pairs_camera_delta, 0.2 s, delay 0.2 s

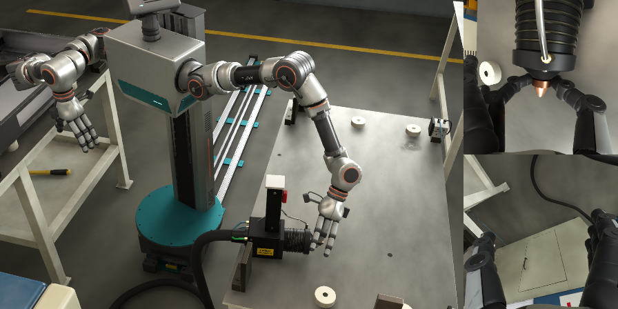R -500 -58 1540, 0 77 63, 81 37 -45, 126, tips 0 -75 145, 23 74 147, 0 74 147, -23 74 147. L 264 267 1498, -36 92 18, 7 -17 98, 21, tips 0 21 144, 23 -86 141, 0 -17 146, -23 -82 143. Base. Camera 1210, 0 -77 -63

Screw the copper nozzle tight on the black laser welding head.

R: position x=+0 y=+0 z=+0 rotation rx=+0.0 ry=+0.0 rz=+0.1 | L: position x=+0 y=-1 z=+5 rotation rx=-30.1 ry=-1.7 rz=+1.6 grip=-15 thumb thumb_x=+0 thumb_y=-14 thumb_z=-5 index index_x=+0 index_y=+5 index_z=+2 middle middle_x=+0 middle_y=+21 middle_z=-9 ring ring_x=+0 ring_y=+4 ring_z=+2 | base forward=+0 left=+0 turn_left=+0.0
